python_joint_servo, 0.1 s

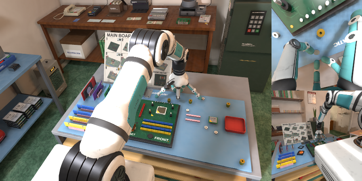R joints 9 63 66 0 51 -16, 725 -101 21, 0 0 -100, 99 14 0, 28, tips 0 -24 132, 113 -37 129, 13 17 131, -12 17 131, -111 -36 130. Torso joints 751. Base. Camera -115 -197 792, 70 28 -65, 29 -95 -10
arm.servo_j([0.150, 1.092, 1.155, -0.004, 0.897, -0.285])
arm.gripper.move(0.028)
arm.move_thumb(0.000, -0.024, 0.132)
arm.move_index(0.113, -0.037, 0.129)
arm.move_middle(0.013, 0.017, 0.131)
arm.move_ring(-0.012, 0.017, 0.131)
arm.move_little(-0.111, -0.036, 0.130)
torso.move(0.751)
base.move(0.000, 0.000, 0.000)

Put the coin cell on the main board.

arm.servo_j([0.150, 1.093, 1.158, -0.004, 0.890, -0.286])
arm.gripper.move(0.030)
arm.move_thumb(0.000, -0.023, 0.132)
arm.move_middle(0.014, 0.018, 0.133)
arm.move_ring(-0.014, 0.018, 0.133)
arm.move_little(-0.113, -0.037, 0.128)
